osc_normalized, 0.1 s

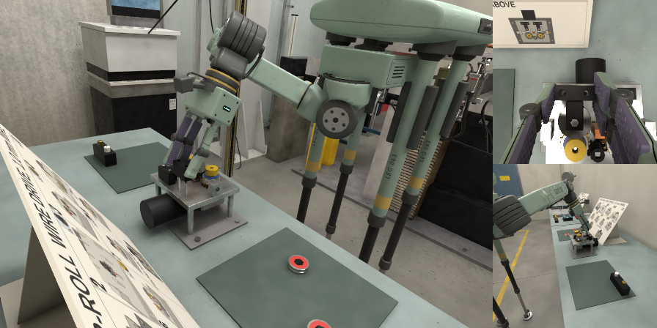R 713 12 145, 46 2 -89, 5 -100 0, 41. Base. Camera 958 459 390, -60 -68 -43, -77 63 9

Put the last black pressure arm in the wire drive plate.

[-0.005, -0.005, -0.017, 0.000, 0.000, 0.014, 0.52, 0.000, 0.000, 0.000]
